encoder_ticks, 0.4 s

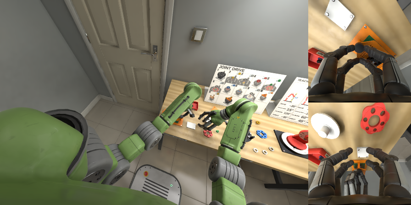R joints 10 -3 57 60 142 157 -66, 516 -161 61, -1 46 -89, -100 -3 0, 31, tips 19 -24 147, 18 24 146, -18 23 146, -18 -23 147. L joints -27 7 62 42 49 -140 30, 532 -13 60, 6 5 -100, -65 76 0, 18, tips 18 16 146, 18 -18 146, -18 -5 145, -18 4 146. Torso joints 626. Base. Camera 104 26 686, 58 22 -79, 35 -94 0
2162,2016,2698,2725,3667,3831,1292,31,19,-24,147,18,24,146,-18,23,146,-18,-23,147,1739,2128,2750,2525,2608,459,2385,18,18,16,146,18,-18,146,-18,-5,145,-18,4,146,626,0,0,2048

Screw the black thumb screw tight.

2163,2015,2698,2726,3667,3831,1292,31,19,-24,147,18,24,147,-18,23,146,-18,-23,146,1737,2141,2709,2569,2618,457,2145,3,19,-16,128,16,24,119,-18,33,115,-18,-36,113,626,0,0,2048
